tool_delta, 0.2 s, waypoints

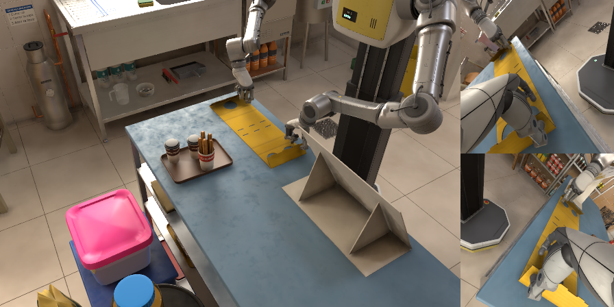R 57 1039 1582, -17 98 11, 50 18 -85, 29, tips 15 20 122, 16 83 124, 7 47 80, -11 43 72. L 264 1039 1241, 2 98 -20, 50 -19 -84, 29, tips 15 -20 122, 16 -83 124, 6 -47 80, -11 -43 72. Base. Camera 1055, 0 66 75, 100 0 0

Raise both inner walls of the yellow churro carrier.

R500474505495496501489t500508499i501491498m500500496r500500498 L501526505505498500490t500493499i501508498m500500496r500499496 B500500501
